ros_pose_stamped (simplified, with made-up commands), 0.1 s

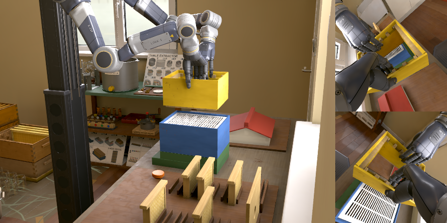R 506 -75 285, 0 -14 -99, -1 99 -14, 13, tips 15 32 124, 21 59 125, 4 59 125, -12 59 122, -28 57 109. L 505 75 285, 0 13 -99, 0 99 13, 13, tips 15 -34 124, 21 -62 125, 4 -62 125, -12 -62 121, -27 -59 109. Base. Camera 957 -1441 605, -36 89 -28, 93 36 -2
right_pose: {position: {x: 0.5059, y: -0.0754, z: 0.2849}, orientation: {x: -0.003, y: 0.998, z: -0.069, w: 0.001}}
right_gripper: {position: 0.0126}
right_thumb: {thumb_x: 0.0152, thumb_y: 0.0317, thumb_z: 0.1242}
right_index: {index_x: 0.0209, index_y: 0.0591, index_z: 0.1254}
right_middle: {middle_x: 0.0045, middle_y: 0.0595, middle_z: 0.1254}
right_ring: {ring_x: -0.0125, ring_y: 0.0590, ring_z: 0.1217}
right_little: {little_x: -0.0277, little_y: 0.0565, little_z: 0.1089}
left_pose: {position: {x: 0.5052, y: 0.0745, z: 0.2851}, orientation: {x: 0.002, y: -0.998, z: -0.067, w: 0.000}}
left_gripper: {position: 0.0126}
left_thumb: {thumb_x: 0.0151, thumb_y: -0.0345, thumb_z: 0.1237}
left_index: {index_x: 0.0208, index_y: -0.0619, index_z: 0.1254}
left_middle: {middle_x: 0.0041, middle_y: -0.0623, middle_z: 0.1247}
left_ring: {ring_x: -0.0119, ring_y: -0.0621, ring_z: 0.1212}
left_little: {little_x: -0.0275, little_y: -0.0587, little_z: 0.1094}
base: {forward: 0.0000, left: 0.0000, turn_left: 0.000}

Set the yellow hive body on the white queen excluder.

right_pose: {position: {x: 0.5049, y: -0.0753, z: 0.2861}, orientation: {x: -0.002, y: 0.997, z: -0.071, w: 0.001}}
right_gripper: {position: 0.0000}
right_thumb: {thumb_x: 0.0181, thumb_y: 0.0610, thumb_z: 0.1116}
right_index: {index_x: 0.0200, index_y: 0.0436, index_z: 0.1192}
right_middle: {middle_x: 0.0044, middle_y: 0.0515, middle_z: 0.1215}
right_ring: {ring_x: -0.0120, ring_y: 0.0542, ring_z: 0.1207}
right_little: {little_x: -0.0276, little_y: 0.0565, little_z: 0.1089}
left_pose: {position: {x: 0.5042, y: 0.0751, z: 0.2862}, orientation: {x: 0.004, y: -0.998, z: -0.069, w: 0.000}}
left_gripper: {position: 0.0000}
left_thumb: {thumb_x: 0.0181, thumb_y: -0.0612, thumb_z: 0.1120}
left_index: {index_x: 0.0202, index_y: -0.0454, index_z: 0.1193}
left_middle: {middle_x: 0.0044, middle_y: -0.0536, middle_z: 0.1211}
left_ring: {ring_x: -0.0115, ring_y: -0.0573, ring_z: 0.1195}
left_little: {little_x: -0.0277, little_y: -0.0582, little_z: 0.1094}
base: {forward: 0.0145, left: -0.0511, turn_left: -0.009}
